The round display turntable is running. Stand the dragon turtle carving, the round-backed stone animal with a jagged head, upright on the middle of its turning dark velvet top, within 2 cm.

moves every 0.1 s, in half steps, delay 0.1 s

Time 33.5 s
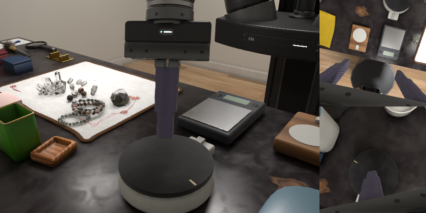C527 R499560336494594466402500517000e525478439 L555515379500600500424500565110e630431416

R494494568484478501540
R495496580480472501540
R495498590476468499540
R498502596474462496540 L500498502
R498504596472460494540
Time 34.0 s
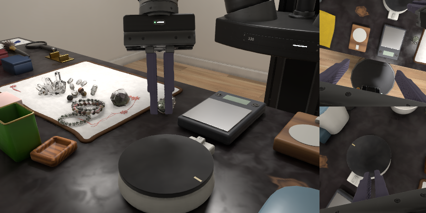C527 R497560355502587451400500495016e512460462 L555515379500600500424500565110e630431416

R498506594472460494540e413538629
R498510594473460492540e421560627
R499510592473462488534e431580624
R499510582477468487500e450580607
R498510570481474489500
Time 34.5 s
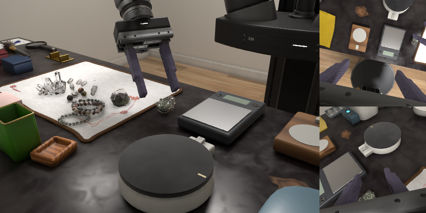C527 R497562381528571436409500460061e491470497 L555515379500600500424500565110e630431416

R499510558485480491500
R499508546490486493500
R500504526496492496500
hold
R502500500
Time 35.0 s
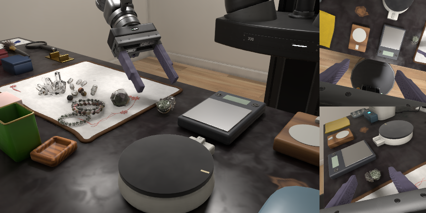C527 R496565396543561434416500445077e487483513 L555515379500600500424500565110e630431416

hold
hold
hold
R504498500
R504500498
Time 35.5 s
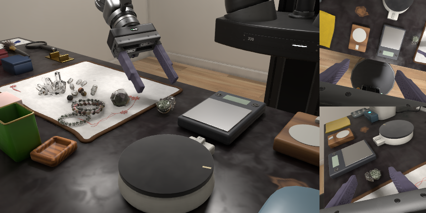C527 R496565396543561434417500445077e487483513 L555515379500600500424500565110e630431416

hold
hold
hold
hold
hold
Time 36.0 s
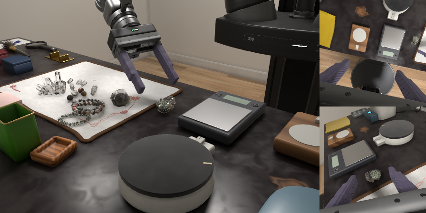C527 R496565395544561434417500445077e487483512 L555515379500600500424500565110e630431416

hold
hold
hold
hold
hold
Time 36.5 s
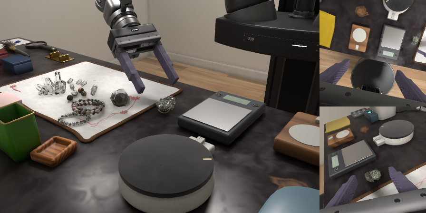C527 R496565395543561434417500445077e487483512 L555515379500600500424500565110e630431416

hold
hold
hold
hold
hold
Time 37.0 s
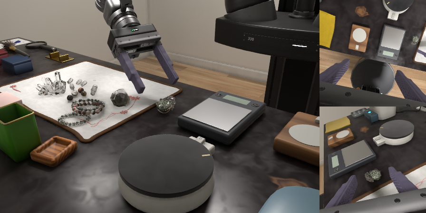C527 R496565395543561434417500445077e487483512 L555515379500600500424500565110e630431416

hold
hold
hold
hold
hold
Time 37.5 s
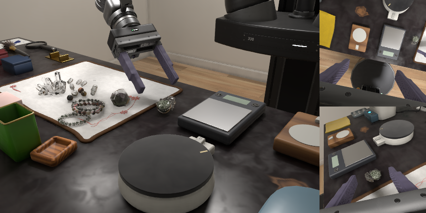C527 R496565395543561434417500445077e487483512 L555515379500600500424500565110e630431416

hold
hold
hold
hold
hold
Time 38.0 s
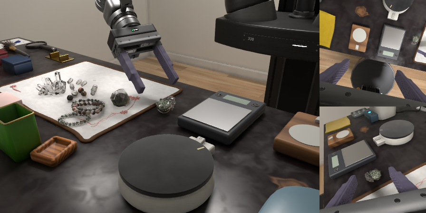C527 R496565395543561434417500445077e487483512 L555515379500600500424500565110e630431416

R510516491500490500500
R519532483500482500500
R521538481500486500500
R517534485500492502500
R511524489
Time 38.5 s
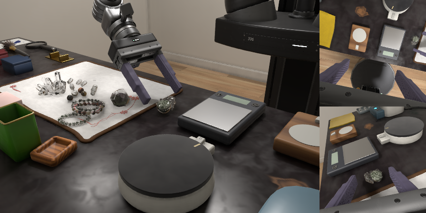C527 R499571392550561438422500437077e484489506 L555515379500600500424500565110e630431416

R510516491
R506508496
hold
hold
R500498502500500500460
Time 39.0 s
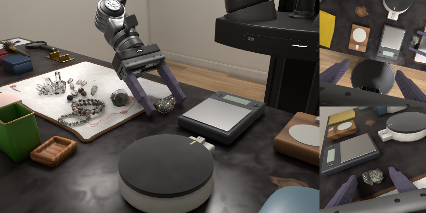C527 R501576390550562439423500436077e484492504 L555515379500600500424500565110e630431416

R502498500500500500460
R502498500500500500460
hold
hold
hold
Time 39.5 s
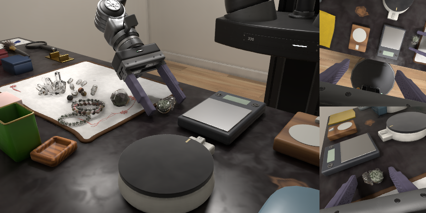C527 R501576390550562439423500436077e484492504 L555515379500600500424500565110e630431416

hold
R502498500500500500460
R502498500500500500460
R502498500500500500460
R502500502500500500490
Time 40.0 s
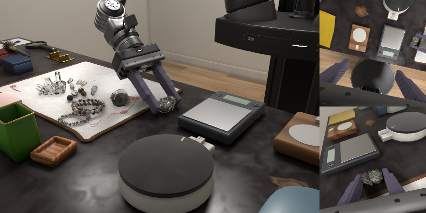C527 R501576390550562439423500436048e484492504 L555515379500600500424500565110e630431416

R502500502500500500490
R502488502500500500490
R502470500
R502456500
R502454502
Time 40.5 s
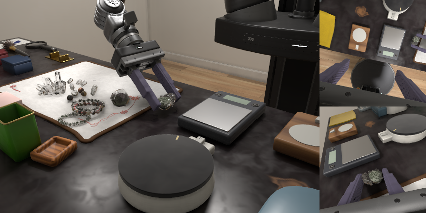C527 R501573390550562439423500436047e484490504 L555515379500600500424500565110e630431416

R502464502
R502482500
hold
hold
hold
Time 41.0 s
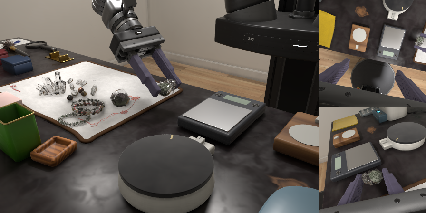C527 R501566390550562439423500436047e485486505 L555515379500600500424500565110e630431416

hold
hold
hold
hold
hold
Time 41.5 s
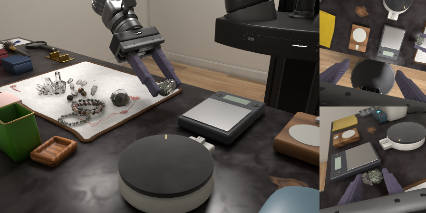C527 R501566390550562439423500436047e485486505 L555515379500600500424500565110e630431416

hold
hold
hold
hold
hold
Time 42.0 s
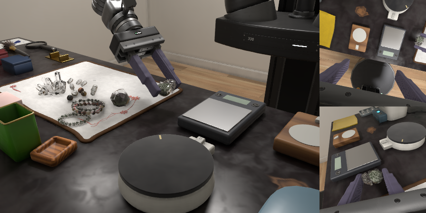C527 R501566390550562439423500436047e485486505 L555515379500600500424500565110e630431416

hold
hold
hold
hold
hold
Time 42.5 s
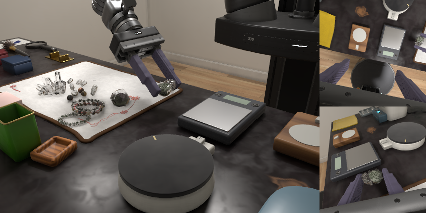C527 R501566390550562439423500436047e485486505 L555515379500600500424500565110e630431416

hold
hold
hold
hold
hold
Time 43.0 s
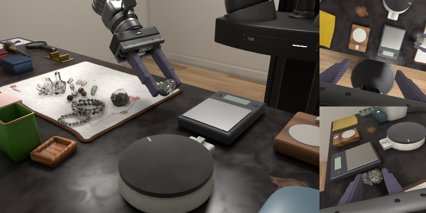C527 R501566390550562439423500436047e485486505 L555515379500600500424500565110e630431416

hold
R497502518519498517500
R492506537538496536500
R492504541544496541500
R490502539544496541500
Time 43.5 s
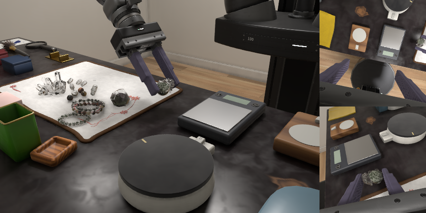C527 R500567394542575449424499435047e489474501 L555515379500600500424500565110e630431416

R488500539545496543500
R488498539545498545500
R486498537545498545500
R486498537545498543500
R486500539545498545500
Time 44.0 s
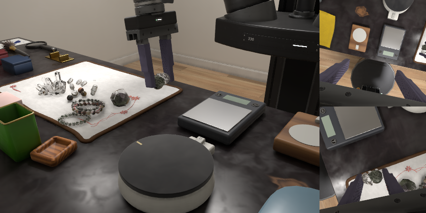C527 R497568405508599487427497432047e505455483 L555515379500600500424500565110e630431416

R486502539543498546500
R486508535543498546500
R488514529541498544500e531532416
R491520521530498532500
R495524512515498519500
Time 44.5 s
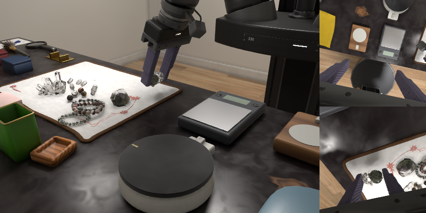C527 R493570414468591526429495429047e516456463 L555515379500600500424500565110e630431416

R500522506
R502516502502500502521
R502508502
hold
hold
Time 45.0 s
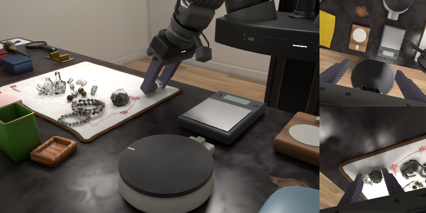C527 R492575415460586533430495429049e517460457 L555515379500600500424500565110e630431416

R500500502
hold
hold
hold
R498492504487500487507
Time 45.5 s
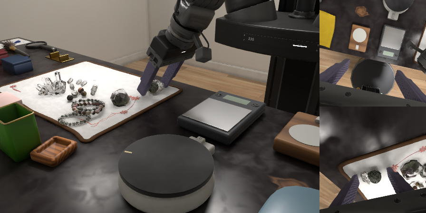C527 R492575415460586533430495429068e517461457 L555515379500600500424500565110e630431416

R496484506472500472500
R496484508466500462500
R500488504463500458500
R500488502461502458500
R500486502459502458500
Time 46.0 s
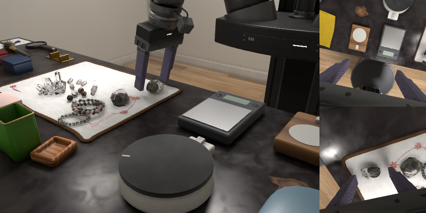C527 R491572416484598511429496430075e510453475 L555515379500600500424500565110e630431416

R500486502457502456500
R500486502459502458500
R498484502459502458500
R496484504457502458500
R492484506457504458500e451570589
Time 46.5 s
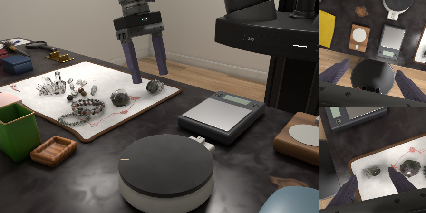C527 R491569417523594474427499432075e501456499 L555515379500600500424500565110e630431416

R492484506460504460500e457578581
R494490504473502476500e475554550
hold
R504496500
hold
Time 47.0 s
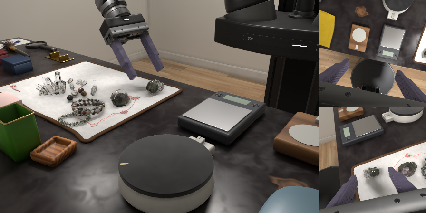C527 R489566418544574449425499434075e493469515 L555515379500600500424500565110e630431416

hold
hold
hold
hold
hold
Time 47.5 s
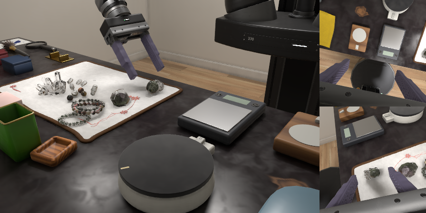C527 R489566418544574449425499434075e493469515 L555515379500600500424500565110e629431416

hold
hold
hold
hold
hold
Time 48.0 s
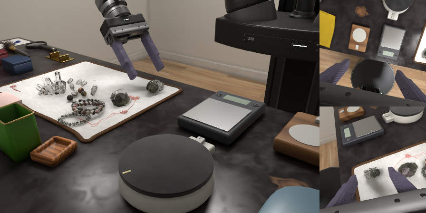C527 R489566418544574449425499434075e493469515 L555515379500600500424500565110e629431416

hold
hold
hold
hold
hold
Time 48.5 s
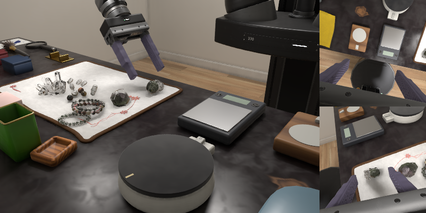C527 R489566418544574449425499434075e493469515 L555515379500600500424500565110e629431416

hold
hold
hold
hold
hold
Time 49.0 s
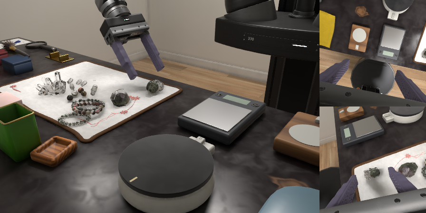C527 R489566418544574449425499434075e493469515 L555515379500600500424500565110e629431416

hold
hold
hold
hold
hold
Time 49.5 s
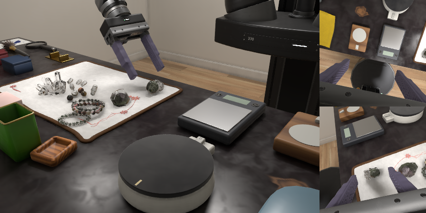C527 R489566418544574449425499434075e493469515 L555515379500600500424500565110e629431416

hold
hold
hold
hold
hold
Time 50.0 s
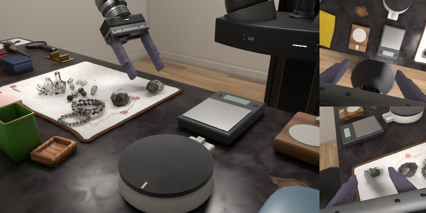C527 R489566418544574449425499434075e493469515 L555515379500600500424500565110e629431416

hold
hold
hold
hold
hold
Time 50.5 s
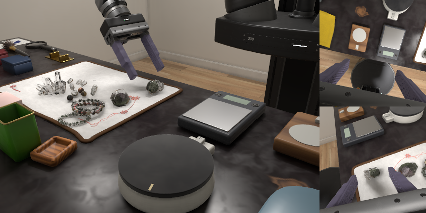C527 R489566418544574449425499434075e493469515 L555515379500600500424500565110e629431416

hold
hold
hold
hold
hold
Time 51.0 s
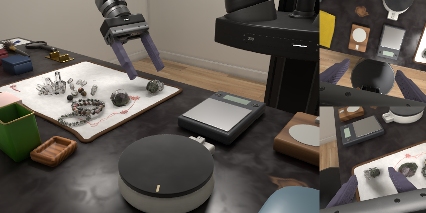C527 R489566418544574449425499434075e493469515 L555515379500600500424500565110e629431416

hold
hold
hold
hold
hold
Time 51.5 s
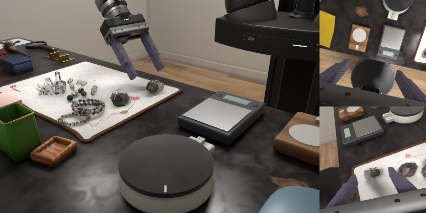C527 R489566418544574449425499434075e493469515 L555515379500600500424500565110e629431416

hold
hold
hold
hold
hold
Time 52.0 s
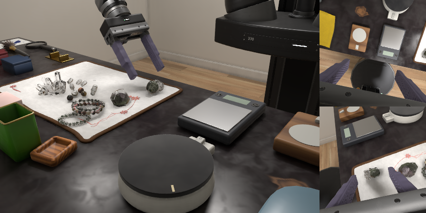C527 R489566418544574449425499434075e493469515 L555515379500600500424500565110e629431416

hold
hold
hold
hold
hold
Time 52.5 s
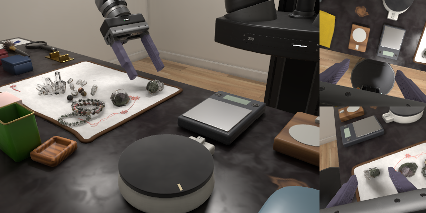C527 R489566418544574449425499434075e493469515 L555515379500600500424500565110e629431416

hold
hold
hold
hold
hold
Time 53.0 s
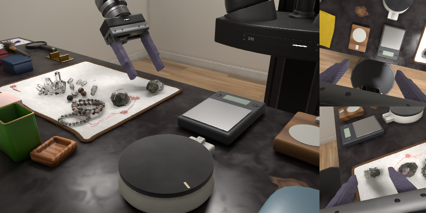C527 R489566418544574449425499434075e493469515 L555515379500600500424500565110e629431416

hold
hold
hold
hold
hold
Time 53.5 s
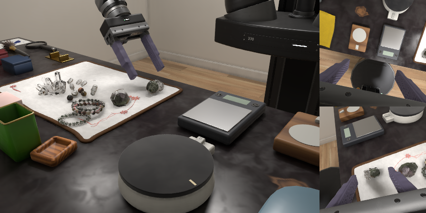C527 R489566418544574449425499434075e493469515 L555515379500600500424500565110e629431416

hold
hold
hold
hold
hold
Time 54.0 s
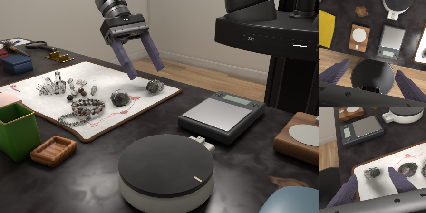C527 R489566418544574449425499434075e493469515 L555515379500600500424500565110e629431416

hold
R510516495515502513493
R518532491530506526500
R517530487526506527500
R512528491517504519500
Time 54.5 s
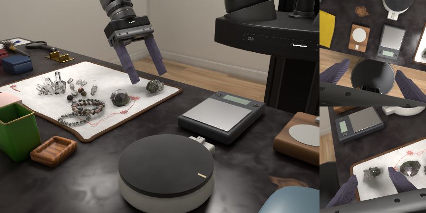C527 R491570417536583457424500435075e495464509 L555515379500600500424500565110e629431416

R508524496509502510500
R506516496502502504460
R504508498500500502460
R502500500500500502460
R498500500498500502460
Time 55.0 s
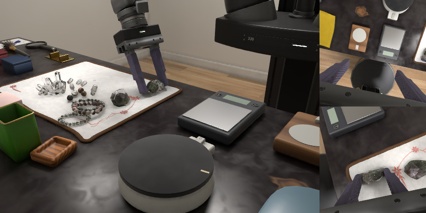C527 R494576415528589464423498437050e496462502 L555515379500600500424500565110e630431416

R500500500500500500490
R500500502500500500490
R500496500500500500490
R502480502
R502462500
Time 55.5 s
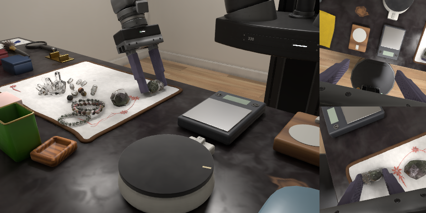C527 R493576415527589464422498437048e496462502 L555515379500600500424500565110e629431416

R502454502
R502456502
R502472500
hold
hold
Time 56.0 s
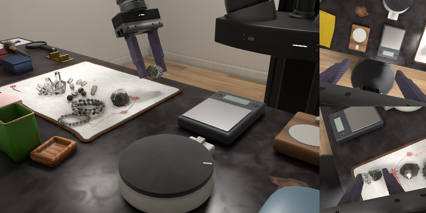C527 R493566415527589464422498437048e500456504 L555515379500600500424500565110e630431416

hold
hold
hold
hold
hold
